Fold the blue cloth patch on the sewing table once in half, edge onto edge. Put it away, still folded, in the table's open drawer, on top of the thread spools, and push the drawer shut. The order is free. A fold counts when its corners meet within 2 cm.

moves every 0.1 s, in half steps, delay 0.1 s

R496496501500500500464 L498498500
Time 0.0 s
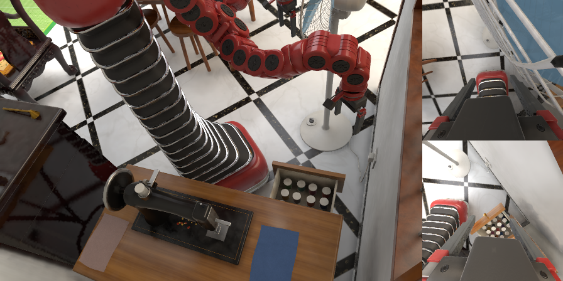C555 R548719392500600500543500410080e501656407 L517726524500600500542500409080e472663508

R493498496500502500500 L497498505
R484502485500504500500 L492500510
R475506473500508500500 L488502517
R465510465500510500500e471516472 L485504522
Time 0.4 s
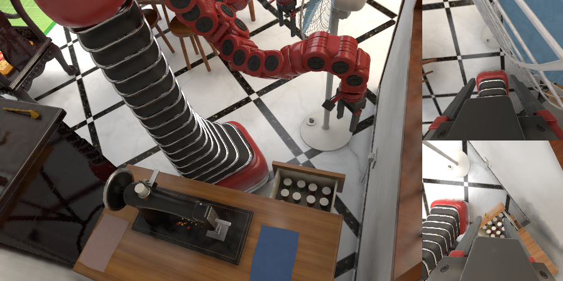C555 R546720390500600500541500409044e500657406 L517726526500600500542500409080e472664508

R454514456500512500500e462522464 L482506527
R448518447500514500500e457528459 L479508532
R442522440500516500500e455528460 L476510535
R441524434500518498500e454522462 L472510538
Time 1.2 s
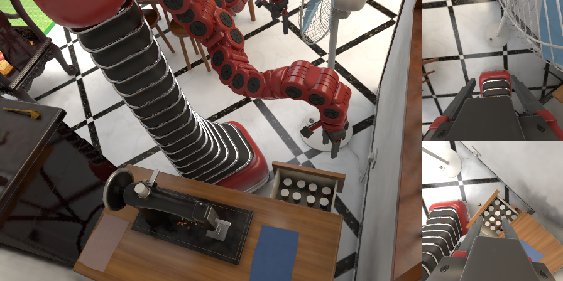C555 R529727371500600500524500403044e486664393 L510730537500600500542500409080e469668511

R434522426500520500500 L475512541
R438522431500520500500 L475512539
R443520438498518499500 L476510537
R449518444498516499500 L478510534
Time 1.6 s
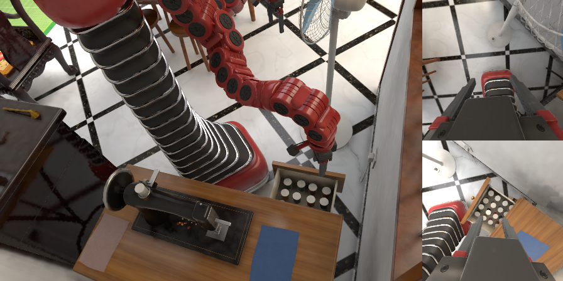C555 R520731359500600501513501401044e482664389 L506732543500600500542500409080e468670514

R456516453498512500500e484512483 L482508529
R463514460498510500500 L485504522
R474508471498506500500 L489502515
L492498508
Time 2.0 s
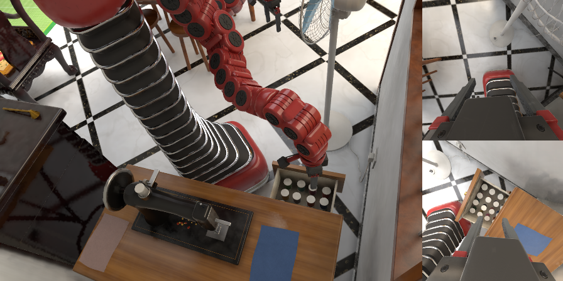C555 R514734352500600500507500400044e479666387 L504733547500600500542500409080e467671515

L495498505
hold
hold
R498498500
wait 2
L496496501
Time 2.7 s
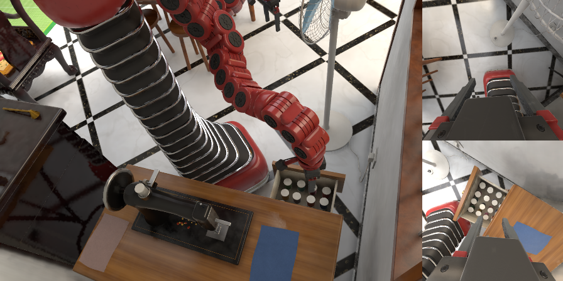C555 R513735351500600500506500400044e479666387 L503733547500600500542500409080e467671516

hold
hold
L496498501
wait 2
R496498501
R490500492500504500500
R480502484500506500500
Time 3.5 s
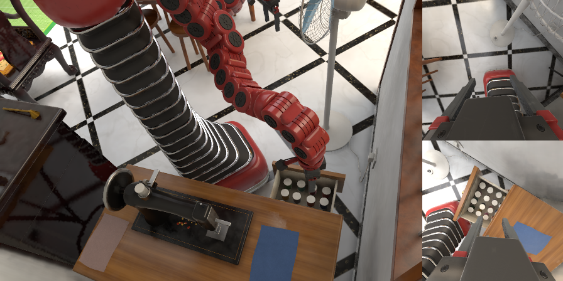C555 R513735351500600500506500400044e479666387 L503733547500600500542500409080e467671516

R471506474500510500500
R461510466500512498500
R453512458500514498500
R447514451500516500500
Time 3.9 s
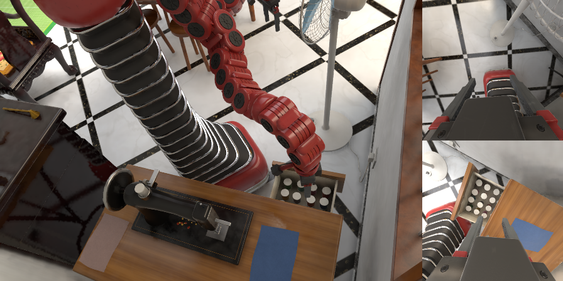C555 R507737346500600500500500400044e477666385 L503733547500600500542500409080e467671516

R443514444500518500500
R438518441500518500500
R436516440498520500500
R434516440498520500500
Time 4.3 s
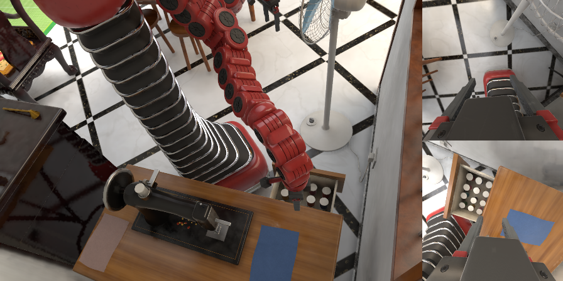C555 R499740336500600501490501401044e478664380 L503733547500600500542500409080e467671516

R436514440498520500500
R438514441498518500500
R444514448498516500500
R453510450498514500500
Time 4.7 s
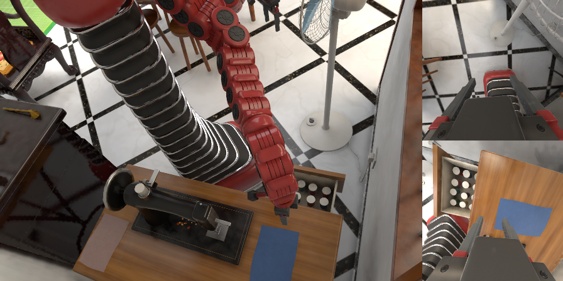C555 R489743327500600501479501402044e478660373 L503733547500600500542500409080e467671516

R459510461498512500500
R467504465498510500500
R477502481
hold
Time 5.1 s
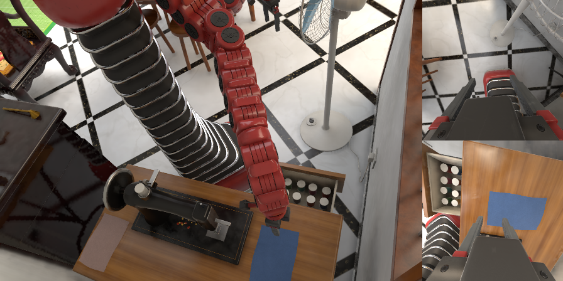C555 R484745321499600501473501404044e475658366 L503733547500600500542500409080e467671516

hold
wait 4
R496496501
R496494501
hold
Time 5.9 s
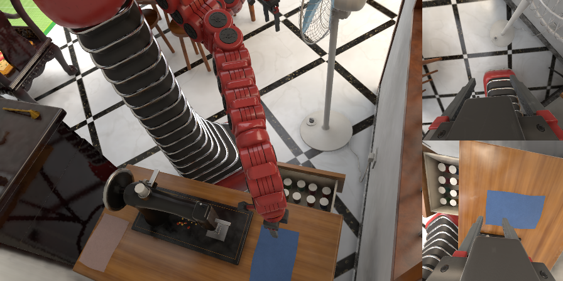C555 R483745320500600500473500404044e475658366 L503733547500600500542500409080e467671516

hold
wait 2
L498500500
R497496503 L498504500
Re501506504 L498508500e500506498
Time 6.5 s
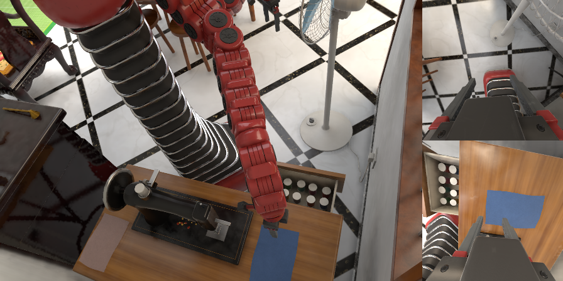C555 R483744320500600500473500404044e475658366 L503733547500600500542500409080e467671516

Re501510506 L498514500e501512498
Re501514506 L499518502e501518498
Re501516506 L499524502e502526500
Re501518506 L497528503e500530500
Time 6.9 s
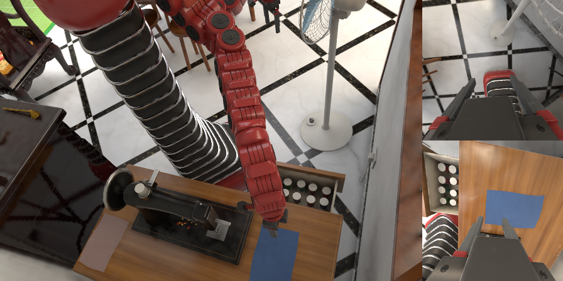C555 R483744320500600500473500404044e475659367 L503736547500600500542500409080e467674515

Re501520506 L496534501e500536500
Re501522506 L496538501e500540500
Re501524504 L498544500e500546500
R498496500e501526504 L498546500e500548500
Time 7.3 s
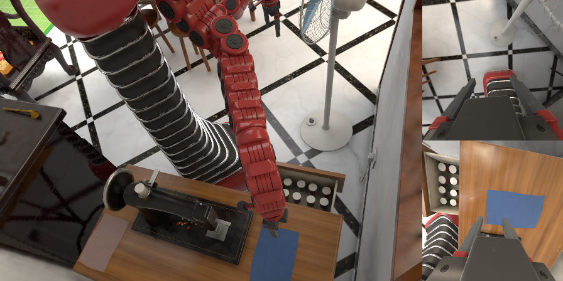C555 R483744320500600500473500404044e475663368 L503743547500600500542500409080e467680516

Re501526504 L498550500e500552500
Re500526502 L498552500e500552500
Re500526502 L498554500e500554500
Re500526502 L498556500e500556500
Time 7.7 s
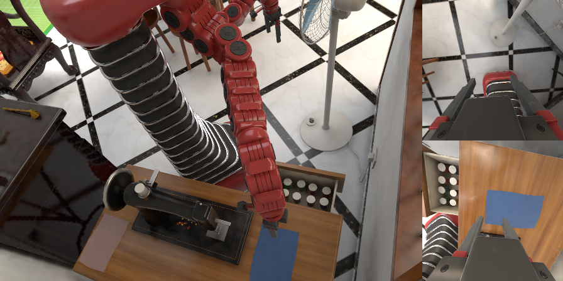C555 R483744321500600500473500404044e475668369 L503751547500600500542500409080e467689516

R498496500e500526500 L498558500e500558500
Re502526500 L498558500e498558500
Re502526500 L498558500e498556500
Re502526500 L498554500e500554500
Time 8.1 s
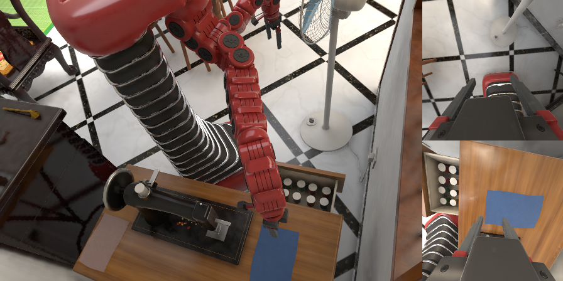C555 R483744320500600500473500404044e475672369 L503761547500600500542500409080e467698516

Re500528498 L498554500e500554500
Re501528498 L498552500e500554500
Re501528496 L498552500e500556500
Re501526496 L498552500e500556500
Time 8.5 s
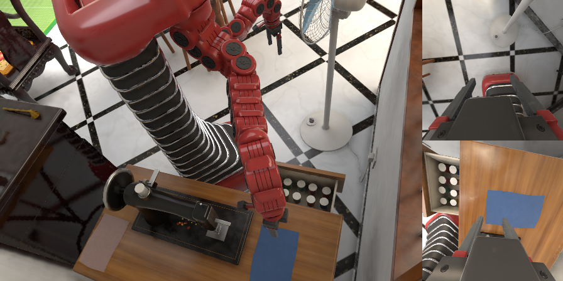C555 R483744320500600500473500404044e475676369 L503770547500600500542500409080e467707516

Re503524495 L498552500e500556500
R497500503e503524495 L498550500e500554500
Re505522497 L496546501e502552500
Re509518496 L498542500e501550498
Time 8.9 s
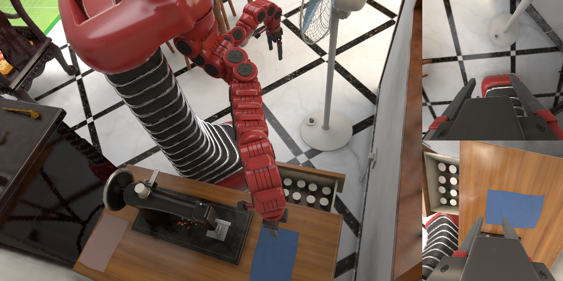C555 R483744320500600500473500404044e475680368 L503778547500600500542500409080e467716516

Re512510499 L498540500e501546498
Re514506499 L498536500e502540500
R498498500500500500500e512502499 L499530502e500532500
R498498500e510500500 L499524502e500526500
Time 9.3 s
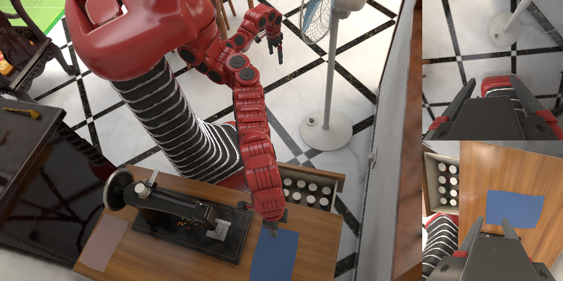C555 R483744320500600500473500404044e477682368 L503785547500600500542500409080e467722515

Re508500500 L499520502e500522500
L498516500e500516500
L498510500e500512500
hold
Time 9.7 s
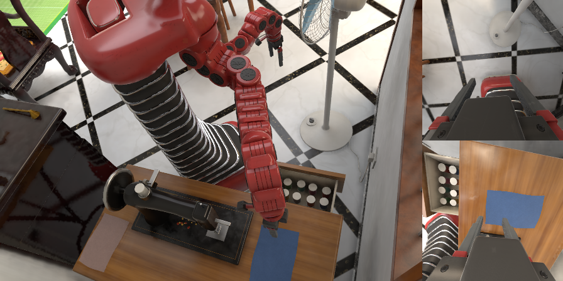C555 R483744320500600500473500404044e478682368 L503788547500600500542500409080e467725515

hold
hold
R497502495500500498500e501494496
R493506487e502486491
R491512480499500496500e503476487
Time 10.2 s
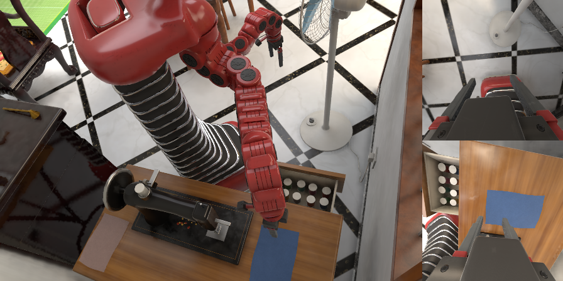C555 R483744320500600500473500404044e478681368 L503788547500600500542500409080e467725516

R489516474499500494500e500468482 Le502500500
R488520468e492464475
R485522465497500495500e483472471 Le500498498
R482526461497500495500
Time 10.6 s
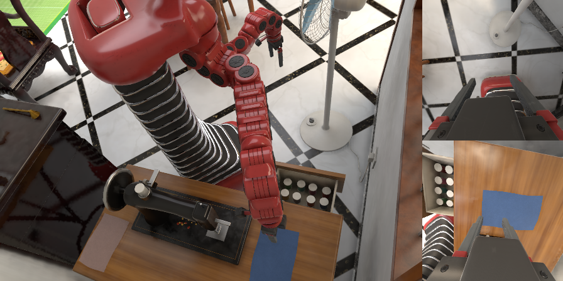C555 R482748316502600500473501404044e477676364 L503788547500600500542500409080e467725515

R484530461496500493500
R484534461496500493500
R485538465496500493500
R484540469496500493500
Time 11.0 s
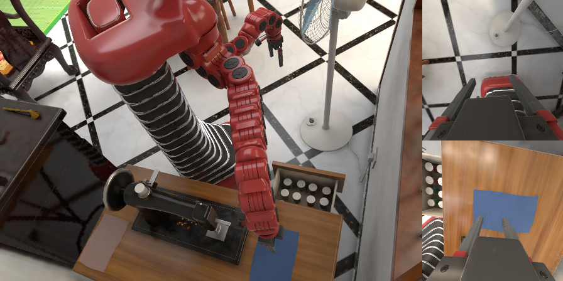C555 R480752310505600499473500404044e473676360 L503788547500600500542500409080e467725515

R485540473
R487538474497500495500
R488534478497500495500
R492530483
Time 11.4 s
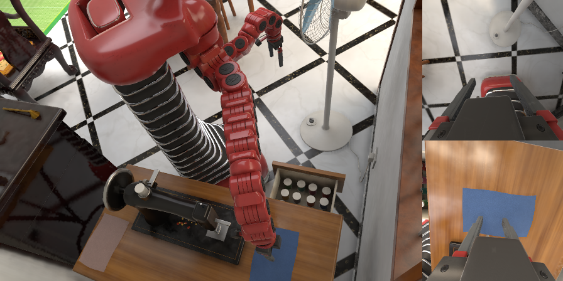C555 R478760305508600498473500404044e467681354 L503788547500600500542500409080e467725515

R495524487
R496516493499502496500
hold
hold
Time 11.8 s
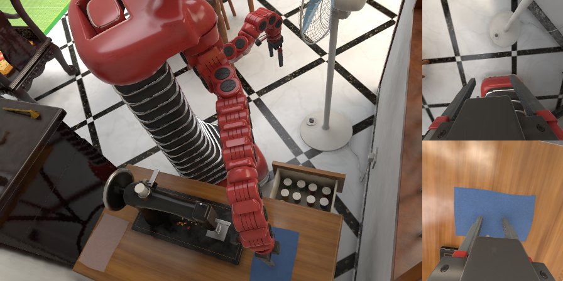C555 R477764303509600497473500404044e465684353 L503788547500600500542500409080e467725515

hold
hold
R498500500
R496502501
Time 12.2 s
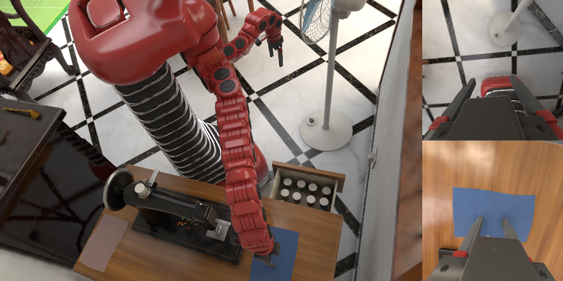C555 R477764303510599497472500404044e465684353 L503788547500600500542500409080e467725515

R496504501
R498504500
R498506500
R498508500
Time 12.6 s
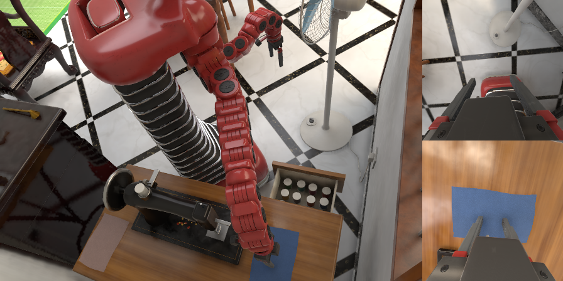C555 R477765302510599497472500404044e464685352 L503788547500600500542500409080e467725515

R498508500
R498508500
R498506500
R498504500
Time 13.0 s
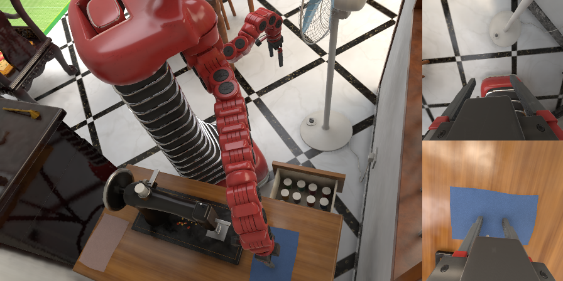C555 R477767302510599497473500404044e464686352 L503788547500600500542500409080e467725515

hold
hold
hold
R498504500500500500492
hold
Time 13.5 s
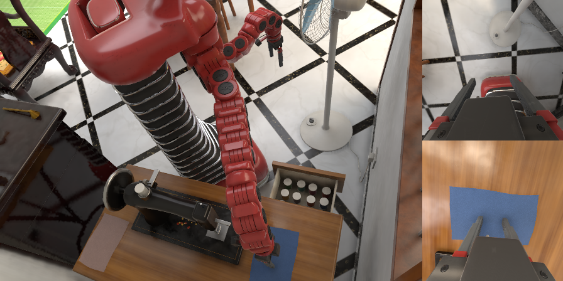C555 R477767302510599497472500404044e464686352 L503788547500600500542500409080e467725515

hold
hold
hold
hold
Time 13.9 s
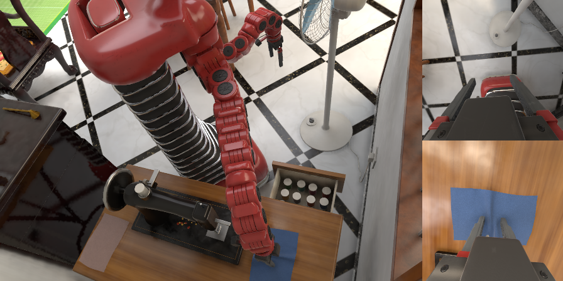C555 R477767302510599497472500404036e464686352 L503788547500600500542500409080e467725515

R499502502500500500494
hold
hold
hold
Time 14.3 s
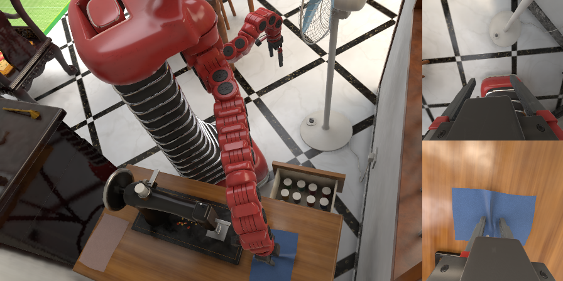C555 R477767302510599497472500404030e464686352 L503788547500600500542500409080e467725515

hold
hold
R498504500500500500493
hold
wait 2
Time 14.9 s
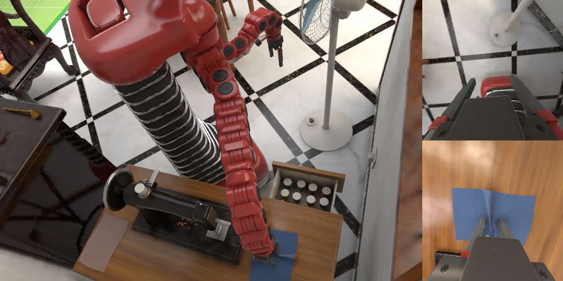C555 R477767302510599497472500404024e464686352 L503788547500600500542500409080e467725515

hold
hold
R499502502500498500492
hold
hold
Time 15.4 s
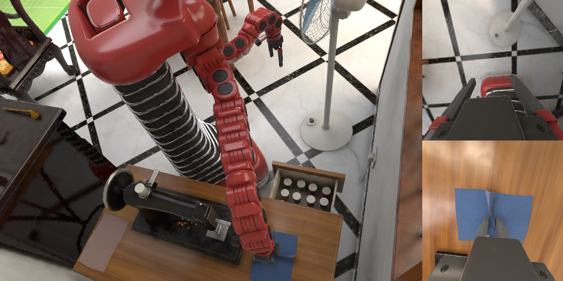C555 R477767302510599497473500404016e464686352 L503788547500600500542500409080e467725515

R499502502500500500500
hold
hold
R498502500500500500505
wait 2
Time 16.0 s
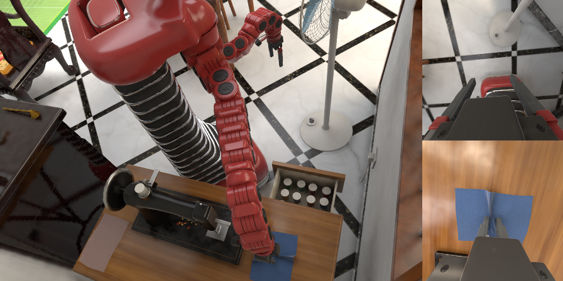C555 R477767302510599497473500404016e464686352 L503788547500600500542500409080e467725515

hold
R499502502500500500496
hold
hold
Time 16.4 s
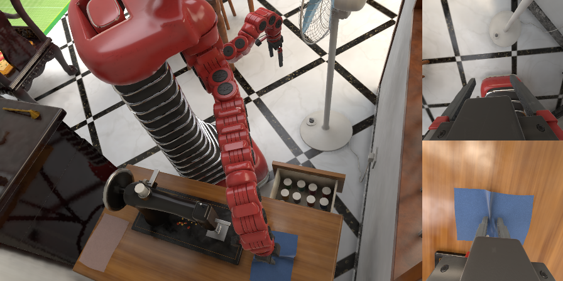C555 R477767302510599497473500404021e464686352 L503788547500600500542500409080e467725515

hold
hold
R499502502500500500493
hold
